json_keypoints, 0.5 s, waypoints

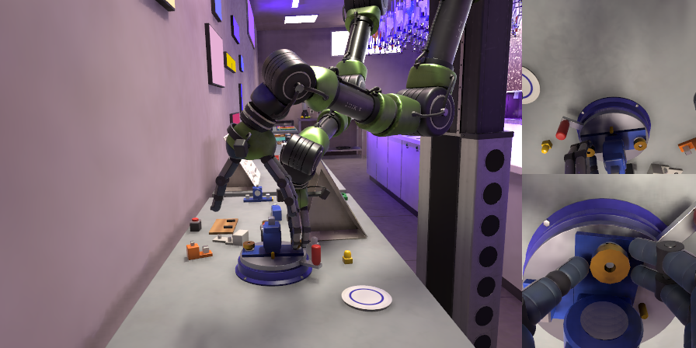R 449 108 77, 0 0 -100, 6 100 0, 31, tips 0 -24 146, 12 23 146, -12 24 147. L 600 320 233, 0 0 -100, 86 -50 0, 126, tips 0 75 145, 12 -74 147, -12 -74 147. Base. Camera 743 989 415, -23 -96 -18, -97 24 -4
{"right": {"points": [449.7, 108.3, 196.7, 447.7, 82.9, 76.8, 451.0, 133.4, 76.7], "thumb": [0.0, -24.2, 145.6], "index": [11.5, 23.2, 146.2], "middle": [-11.5, 23.9, 146.7]}, "left": {"points": [600.5, 320.5, 353.0, 663.5, 283.6, 232.9, 537.2, 357.2, 233.1], "thumb": [0.0, 75.2, 145.4], "index": [11.5, -74.1, 146.5], "middle": [-11.5, -74.1, 146.5]}, "base": [0.0, 0.0, 0.000]}

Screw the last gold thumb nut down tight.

{"right": {"points": [448.8, 108.5, 197.2, 456.4, 84.5, 77.3, 440.5, 131.6, 77.2], "index": [11.5, 23.3, 146.1], "middle": [-11.5, 24.3, 146.7]}, "left": {"points": [600.6, 320.3, 353.0, 663.5, 283.5, 232.9, 537.3, 357.1, 233.1]}, "base": [0.1, 0.0, 0.000]}
